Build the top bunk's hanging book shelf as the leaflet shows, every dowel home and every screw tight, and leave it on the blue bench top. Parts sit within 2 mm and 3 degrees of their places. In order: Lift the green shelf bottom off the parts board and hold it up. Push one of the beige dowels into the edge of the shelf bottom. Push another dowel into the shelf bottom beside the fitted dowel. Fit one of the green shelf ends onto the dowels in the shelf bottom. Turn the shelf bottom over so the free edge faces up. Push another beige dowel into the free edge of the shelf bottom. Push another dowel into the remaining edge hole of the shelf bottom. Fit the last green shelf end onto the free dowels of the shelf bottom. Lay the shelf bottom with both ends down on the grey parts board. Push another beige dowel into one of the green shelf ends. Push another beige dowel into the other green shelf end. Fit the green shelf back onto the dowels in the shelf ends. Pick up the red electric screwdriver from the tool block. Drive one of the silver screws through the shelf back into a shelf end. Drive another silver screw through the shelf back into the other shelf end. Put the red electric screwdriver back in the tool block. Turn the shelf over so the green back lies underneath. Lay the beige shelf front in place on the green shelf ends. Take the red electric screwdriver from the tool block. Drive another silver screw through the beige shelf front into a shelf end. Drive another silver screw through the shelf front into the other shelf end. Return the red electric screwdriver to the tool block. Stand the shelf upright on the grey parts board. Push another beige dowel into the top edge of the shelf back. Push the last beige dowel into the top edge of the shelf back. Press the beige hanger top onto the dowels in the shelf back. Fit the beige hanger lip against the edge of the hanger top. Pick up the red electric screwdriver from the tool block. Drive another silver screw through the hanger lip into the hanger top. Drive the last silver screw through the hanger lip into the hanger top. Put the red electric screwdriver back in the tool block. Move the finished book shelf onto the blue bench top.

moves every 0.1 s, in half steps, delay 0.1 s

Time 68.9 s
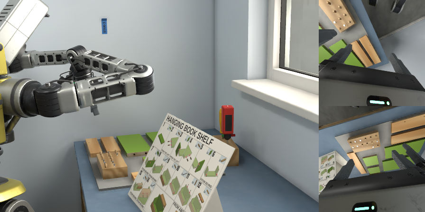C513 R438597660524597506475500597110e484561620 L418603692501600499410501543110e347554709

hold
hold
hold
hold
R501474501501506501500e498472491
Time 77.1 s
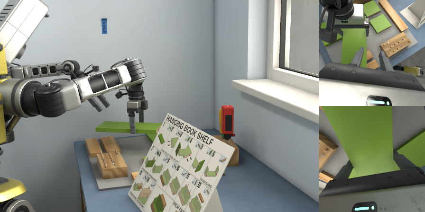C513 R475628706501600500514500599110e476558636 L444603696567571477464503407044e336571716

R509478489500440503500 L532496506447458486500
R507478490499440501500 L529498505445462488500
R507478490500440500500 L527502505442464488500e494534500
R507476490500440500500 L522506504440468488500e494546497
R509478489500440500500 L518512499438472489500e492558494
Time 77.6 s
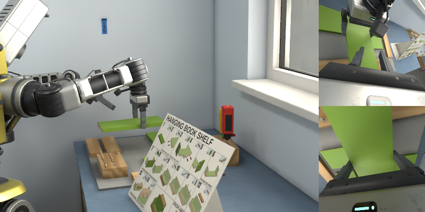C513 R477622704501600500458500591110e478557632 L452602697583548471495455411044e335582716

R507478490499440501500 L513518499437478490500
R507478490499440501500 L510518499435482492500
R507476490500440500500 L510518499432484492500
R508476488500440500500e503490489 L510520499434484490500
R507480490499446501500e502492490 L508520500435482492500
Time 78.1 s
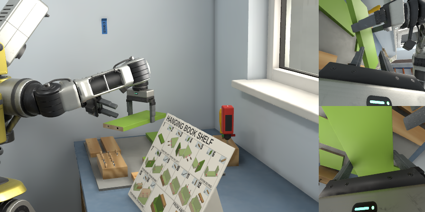C513 R479617701501600500415500553110e480556629 L455608697591521465503412454044e333602711

R506484492499456501500e502494493 L507518502438484492500
R503486494500468500500 L507516502444486492500
R502490496500478500500 L508514500455488492500
R501494499 L521508497472492496500
L533504491486496499500
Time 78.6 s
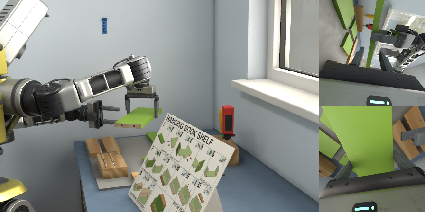C513 R480614700500600500404500528110e480555627 L458612698596501472500400498044e334616702

R500498500497500500500 L526500493
R499498499
hold
R500498500500500500500
hold
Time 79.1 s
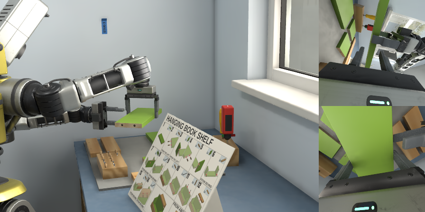C513 R480614700500600500404500528110e480555628 L461612697596501472501400500044e337616701

hold
R499498499
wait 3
L514500495499500499500
L532500490
L540498488499502499500
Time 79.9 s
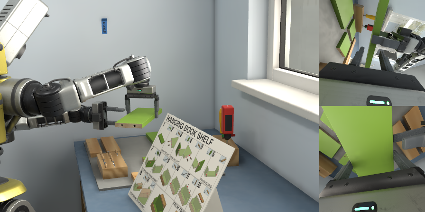C513 R480614700500600500404500528110e480555628 L463612696596500472500400500044e341616699

L539498489
L536498489501500499500
L532498490501500499500
L520500495
L507500499
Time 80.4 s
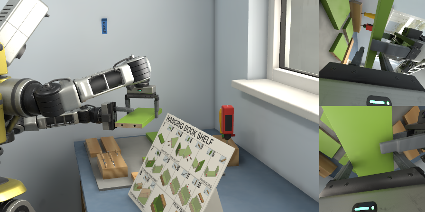C513 R480614700500600500404500528110e480555628 L473612693596499471499400500044e350615694

hold
L499500499500500500460
L500500500500500500460
L500500500500500500465
hold
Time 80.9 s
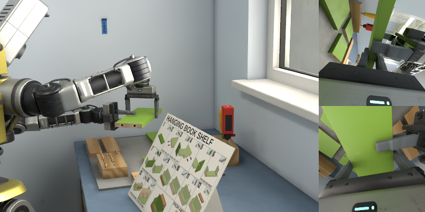C513 R480614700501600500404501528110e480555628 L473612693596499471499400500018e350615694

hold
hold
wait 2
R500500500500500500514
hold
hold
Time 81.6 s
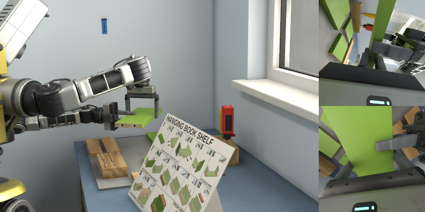C513 R480614700500600500404500528110e480555628 L473612693596499471499400500018e350614695

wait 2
R500494497499500496500
R500488497498500491500
R500486500498498489500 L499502501
R500484500496500487500 L500508503
R500484500495500486500 L501512501
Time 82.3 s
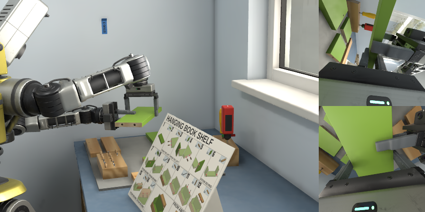C513 R480612699506600498404506528110e479553628 L473611693596495471495400501018e351616693

R500482500495500486500 L501516501
R500482500497498494500 L500520503
R500480500501498501500 L501524501
R500472500500500497500 L500526503
R499466501498500491500 L498528504
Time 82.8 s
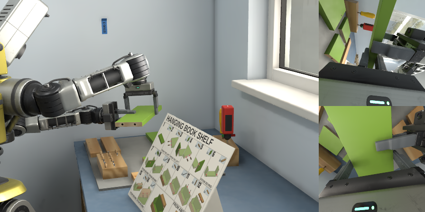C513 R481611699508600498404508528110e479553628 L473610693596494471493400499018e351616693

R500466503499500496500 L498532504
R500466503500498503500
R501462501501498499500
R499460501499500493500
R497478497497500497500
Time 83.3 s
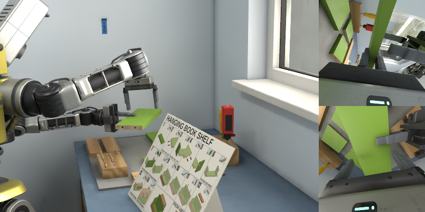C513 R480603700511599498405511528110e478549629 L473615694596499471499400500018e350616693

R500492497500500506500
R501498499501500507500
hold
R499502499
hold
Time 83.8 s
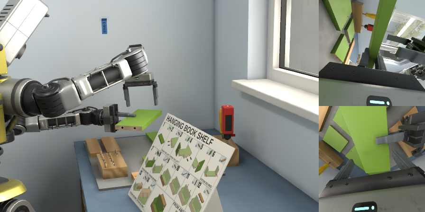C513 R480602700508600498404508528110e478549629 L473614693596499471499400500018e350615694

hold
hold
hold
R498500489500510500460
R497502476501520501460
R496502460501532501460
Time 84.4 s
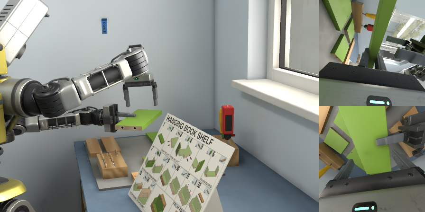C513 R480602697508600498407508535080e479549626 L473614693596499471499400500018e350615694

R494502449501544501460
R491502435501554501460e519498441
R492502426503562503482e520498430
R490502422504566502500e519504426
R490504422501566501500e516510426
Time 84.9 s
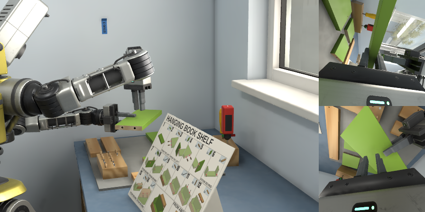C513 R478603680505600497435505576022e484550609 L473614693596499471499400500018e350615694

R490504422501566501500
R490504422503566503500
R490502422503566503500
R490502422501566501500 L500498500499500499500
R490502422501566501500 L499498501491500502500
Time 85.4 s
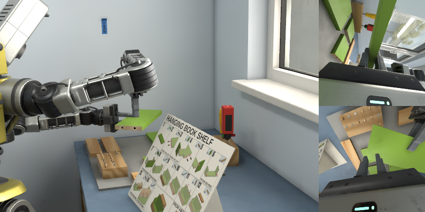C513 R475604658502600498491502600022e486557589 L473614693596499471499400500018e351615693

R489504423503566503500 L499498501483500505500
R487506430501562501500 L498496504471500507500
R484514444501554501500 L497496508461500511500
R467538476501536501500 L494496511451500515500
R449562509500518500500 L494494511441502519500
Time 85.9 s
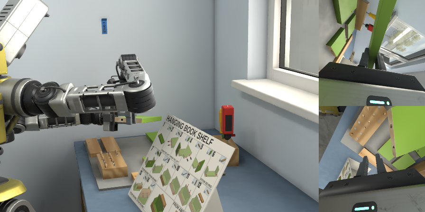C513 R470608643500600501541499591022e485568574 L473614695596500471509405530018e350613696

R439574531 L495494513434502520500
R438576538499502501500e512470560 L495492515431502520500
R438576538e513474567 L494494514430502521500
R442572537 L494494514431500523500
R459564527 L494494511431500523500
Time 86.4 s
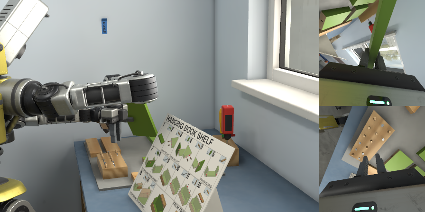C513 R454628652500600499544501590022e487562590 L471613699595500470525446580018e349609700

R478550515 L494494511434502520500
R491528505 L495494510443502517500
L497496508453502514500
L497510506466500510500
L498524504479500506500
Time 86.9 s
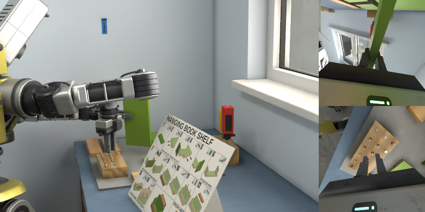C513 R451635654500600500544501590022e488563594 L470613701595500469531495595018e348606702

L499530501489500502500
L500526500
L500518500
L500512500500500500500
L499506499
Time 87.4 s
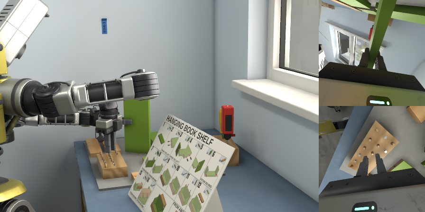C513 R451635654500600500544500590022e488563594 L470619702595500469531500595018e349609699

hold
hold
hold
hold
hold
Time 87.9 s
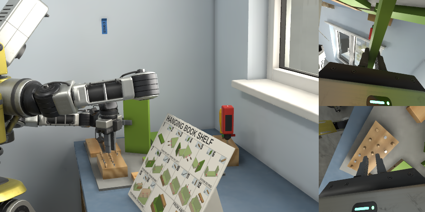C513 R451635654500600500544500590022e488563594 L470619701595499469531500595018e349610699

hold
R500514503
R500526503
R499530501
R497526503
R499516501
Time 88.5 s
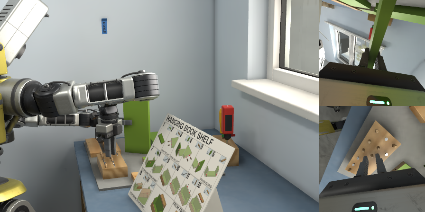C513 R451641655500600500544501590022e488564597 L470619701595499469531500595018e349610699

hold
R500500500
R500500500500500500478
hold
R500500500
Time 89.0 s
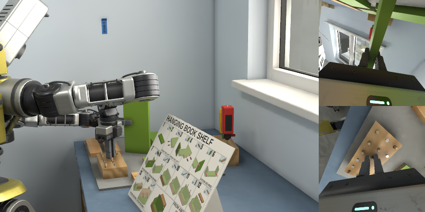C513 R451641655500600500544500590006e488564597 L470619701595499469531500595018e349610699

hold
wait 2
R500496500
R500478500
R501456501
R504446504
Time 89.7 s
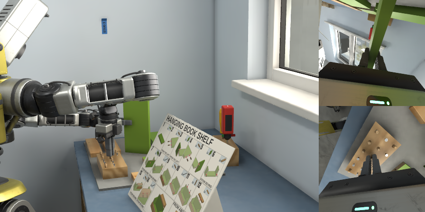C513 R451637655500600500544500590006e488563596 L470619701595499469531500595018e349610699

R508442512
R521434532500500500500
R533424551
R540420561
R543420561
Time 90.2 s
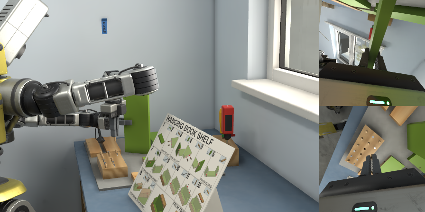C513 R457618665499600500544500590006e487557599 L470619701595499469531500595018e349610699

R544418563
R543418564
R543418564e483460546
R541420563e478458547
R543420561
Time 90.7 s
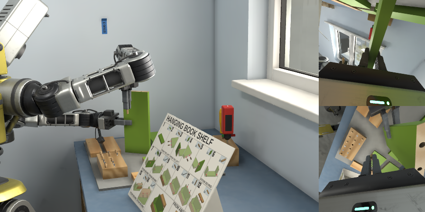C513 R469595681499600500544501590006e483547611 L470619701595499469531500595018e349610699

R544420563
R544420563
R540426558
R528458542
R517494525500502497500
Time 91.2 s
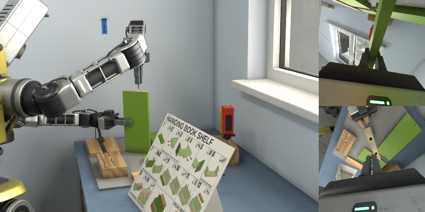C513 R479576697499600500544501590006e475541627 L470619701595499469531500595018e349610699

R511508512
R504504504501500499500
hold
hold
hold
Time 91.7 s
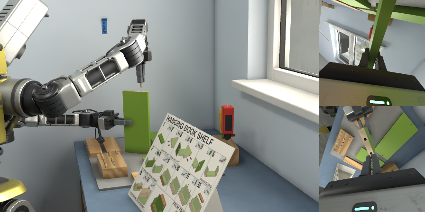C513 R480577698500600500544500590006e474541628 L470619701595499469531500595018e349610699

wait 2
R502510496
R502520493
R502522493
R502516496499500501500
R501514499
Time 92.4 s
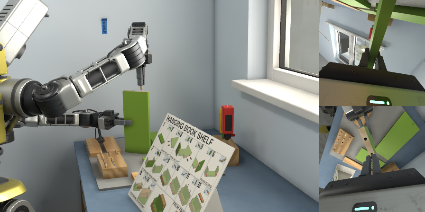C513 R480581697500600500544500590006e476543627 L470619701595499469531500595018e349610699

R500514500
R500520500
R500524500
R501522499
R504518499499500499515
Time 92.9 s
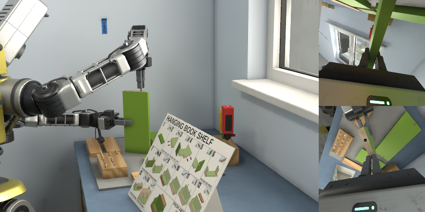C513 R480584697500600501544500590006e477544626 L470619701595499469531500595018e349610699

R504512499499500499508
hold
hold
hold
hold
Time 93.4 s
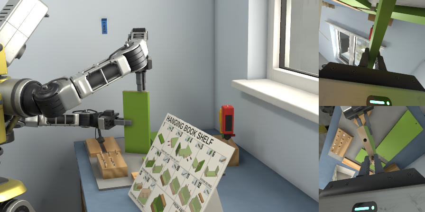C513 R480585697500600500544500590014e477544626 L470619701595499469531500595018e349610699

R500498500
R500488500
R500476500
R500472500
R500474500
R500484500
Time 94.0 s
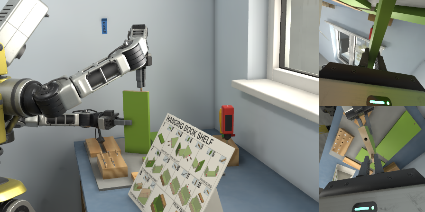C513 R480581697500600500544500590014e476542627 L470619701595499469531500595018e349610699

hold
hold
R501500501500500500486
hold
R500502500
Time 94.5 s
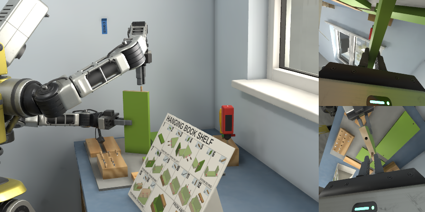C513 R480579697500600500544500590000e475542627 L470619701595499469531500595018e349610699

hold
hold
R500500500
hold
hold
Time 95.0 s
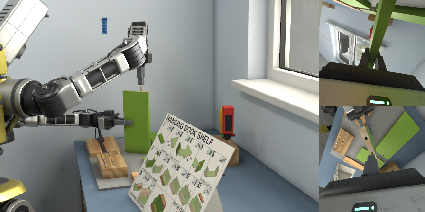C513 R480579697500600500544500590000e475542627 L470619701595499469531500595018e349610699

R500502500
R500512500
R501522499
R501526499e505504493
R503532497
R506542497
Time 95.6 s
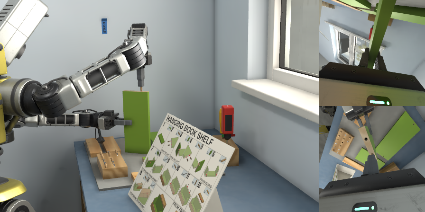C513 R480582697500600501544499590000e476543626 L470619701595499469531500595018e349610699

R507548499
R509554498496502501500 L500502500
R510560499
R510558499
hold
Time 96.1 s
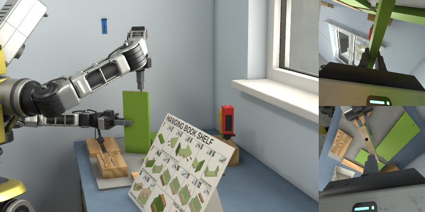C513 R480584696500600503544497590000e477544625 L470619701595499470530500595018e349610699

R505506506500500500514 L504504504500500500500
R505506506500500500505
L503504503
hold
hold
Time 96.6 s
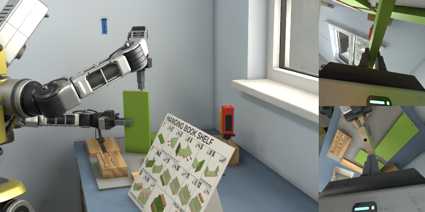C513 R480584697500600504544496590000e477544625 L470619701595499470530500595018e349610699

R495486494
R484470482499500501522
R461476457
R439498431
R430512421
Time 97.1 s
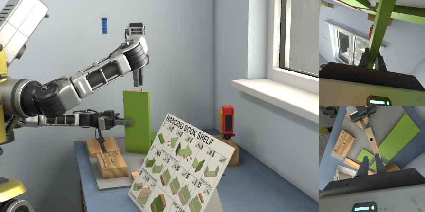C513 R474580690500600503544497590022e480543617 L470619702595499470530500595018e349610699

R428514419497500500500e517502438
R430520421e512504445
R431532425497500503500e512512451
R443558438e513524461
R458580452e512530472
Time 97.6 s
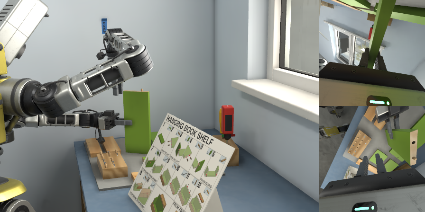C513 R456587670500600502544498590022e484546602 L470619702595499470530500595018e349610699

R474598469496502501500e513536488
R485604484e511534498
R492608491e510534502
R492606491e508532503
R492606491
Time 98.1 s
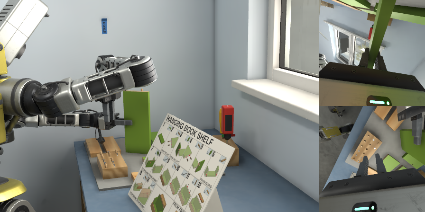C513 R450614663500600500545500589022e486555601 L470619702595499470530500595018e349610699

R493600493499500501500
R496582496
R497558497
R499530499
R500510500
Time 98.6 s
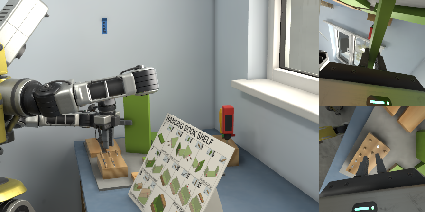C513 R448635662499600499545501590022e488562604 L470619702595499470530500595018e349610699

hold
hold
hold
hold
L500504500
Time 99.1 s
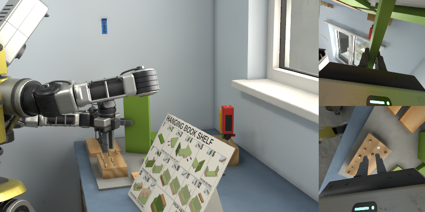C513 R449636662499600499545501590022e488562604 L470619702595499470530500595018e349610699

hold
hold
R501512501
R501522501
R501526501
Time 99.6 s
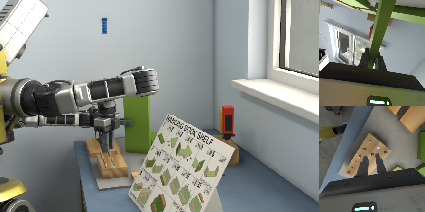C513 R449637662499600499545501590022e488562605 L470619702595499470530500595018e349610699

R503524500
R500516500
hold
hold
R501500499500500500478
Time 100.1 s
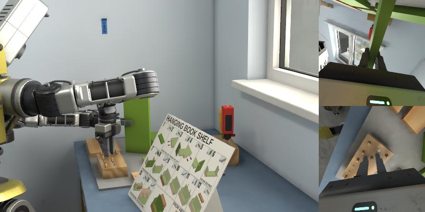C513 R449641662499600499545501589022e488564606 L470619702595498470530500595018e349610699

hold
R500500500
hold
hold
hold
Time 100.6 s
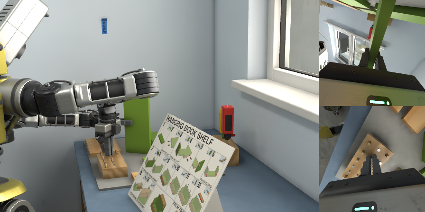C513 R449641662499600500545501589006e488564606 L470619702595498470530500595018e349610699

R500498500
R500480500
R501460501e499480490
R501448504
R505444509
R513436526
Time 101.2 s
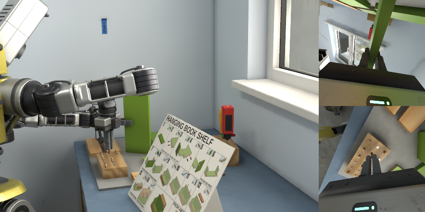C513 R449632663499600500545501589006e487560604 L470619702595498470530500595018e349610699

R522428545
R526422555
R529418558e486462532
R530418559
R530418559501500499500
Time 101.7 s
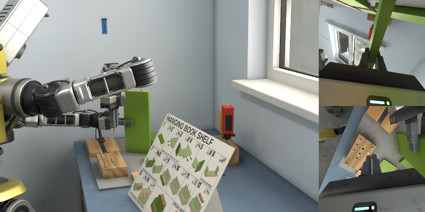C513 R455612675499600499545501589006e484551611 L470619702595498470530500595018e349610699

R529418558
R529418558
R529418558
R530418559e467464550
R529420558
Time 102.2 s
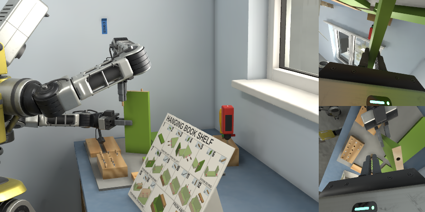C513 R463589691499600500545501590006e478543623 L470619702595498470530500595018e349610699

R528428554
R520460539500500497500
R512492522
R507506510
hold
